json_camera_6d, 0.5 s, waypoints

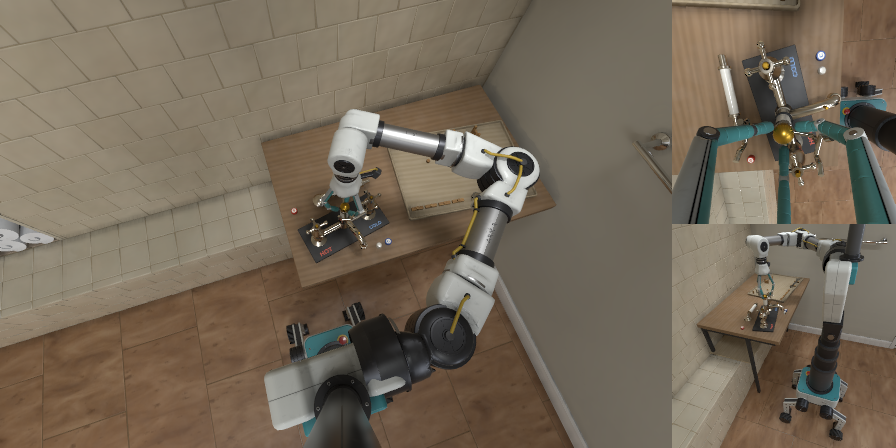R 26 -52 953, 0 35 94, -28 90 -34, 34, tips 0 -23 199, 20 12 199, -20 12 199. Base. Camera 1814, 0 -36 -93
{"arm": {"position": [0.026, -0.052, 0.953], "rotation": [0.961, 0.257, -0.101, -0.276, 0.900, -0.338], "gripper": 0.034, "thumb": [0.000, -0.023, 0.199], "index": [0.020, 0.012, 0.199], "middle": [-0.020, 0.012, 0.199]}, "base": [0.000, 0.000, 0.000]}

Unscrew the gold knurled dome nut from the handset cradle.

{"arm": {"position": [0.027, -0.053, 0.953], "rotation": [0.191, 0.916, -0.352, -0.982, 0.182, -0.059], "gripper": 0.028, "thumb": [0.000, -0.020, 0.200], "index": [0.016, 0.009, 0.199], "middle": [-0.017, 0.010, 0.200]}, "base": [0.000, 0.000, 0.000]}
